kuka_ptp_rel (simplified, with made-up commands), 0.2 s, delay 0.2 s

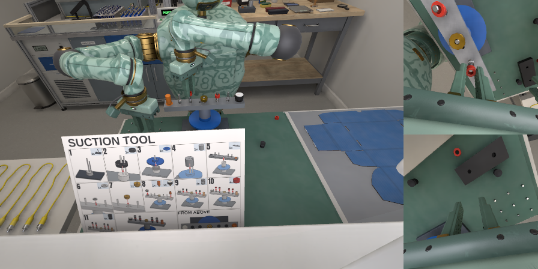R joints 116 46 -90 109 -120 119 43, 500 -205 140, -1 -1 -100, -33 -94 2, 30. L joints 122 3 -80 103 -111 119 -67, 375 -56 201, 0 0 -100, 77 -64 0, 17. Torso joints 195. Base. Camera 986 -5 577, -72 -2 -70, 2 100 -5

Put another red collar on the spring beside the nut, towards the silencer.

L: PTP_REL {A1 -0.87, A2 -0.04, A3 -0.52, A4 0.69, A5 -0.51, A6 -0.75, A7 0.87}
L: GRIP(0.0)
